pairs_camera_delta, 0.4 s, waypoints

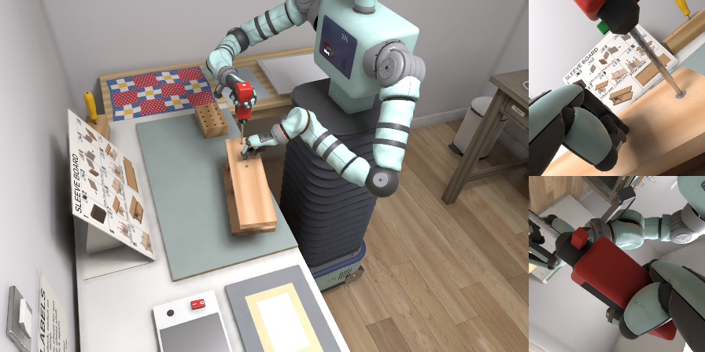R -68 -203 1195, -10 76 -64, 99 6 -8, 6, tips 10 34 99, 16 55 101, 4 50 101. L -54 -58 1279, -43 67 61, 85 6 52, 0, tips 18 -37 68, 14 -43 105, 5 -37 62. Base. Camera 1867, 5 -71 -70

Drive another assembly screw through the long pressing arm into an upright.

R: position x=-5 y=+8 z=+6 rotation rx=-0.4 ry=+1.2 rz=+1.8 grip=-6 thumb thumb_x=+8 thumb_y=+26 thumb_z=-17 index index_x=+1 index_y=-19 index_z=-6 middle middle_x=+0 middle_y=-2 middle_z=-1 | L: position x=-2 y=+9 z=+8 rotation rx=+0.3 ry=+0.8 rz=-0.9 thumb thumb_x=+0 thumb_y=+0 thumb_z=+0 index index_x=+0 index_y=+1 index_z=-1 middle middle_x=+0 middle_y=+0 middle_z=+0 | base forward=+0 left=+0 turn_left=+0.0
